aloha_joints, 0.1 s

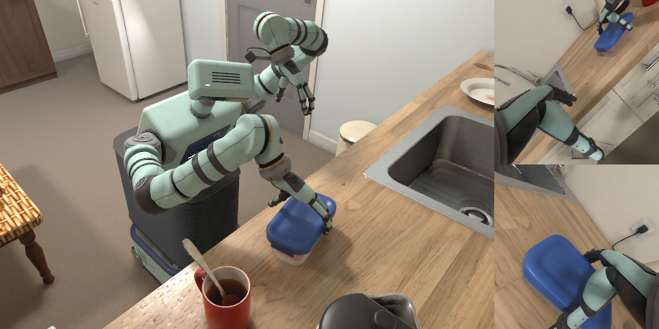R joints 127 57 -45 69 -149 118 165, 734 -189 56, 1 -1 -100, 98 19 1, 81, tips 12 -25 95, 18 105 94, 4 104 96. L joints 171 62 -81 100 149 -125 118, 503 66 134, 0 0 -100, -100 0 0, 81, tips 13 10 103, 18 -89 104, 3 -90 105. Torso joints 3. Camera 1048 -659 616, -56 57 -60, 71 70 0
[2.985, 1.075, -1.409, 1.743, 2.597, -2.177, 2.066, 1.00, 0.013, 0.010, 0.103, 0.018, -0.089, 0.104, 0.003, -0.090, 0.105, 2.223, 1.000, -0.785, 1.205, -2.607, 2.059, 2.886, 1.00, 0.012, -0.025, 0.095, 0.018, 0.105, 0.094, 0.004, 0.104, 0.096, 0.003]

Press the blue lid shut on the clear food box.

[2.985, 1.075, -1.409, 1.744, 2.597, -2.177, 2.066, 1.00, 0.013, 0.010, 0.103, 0.018, -0.089, 0.104, 0.003, -0.090, 0.105, 2.222, 1.009, -0.784, 1.221, -2.604, 2.068, 2.889, 1.00, 0.013, -0.026, 0.094, 0.018, 0.104, 0.095, 0.004, 0.104, 0.096, 0.003]
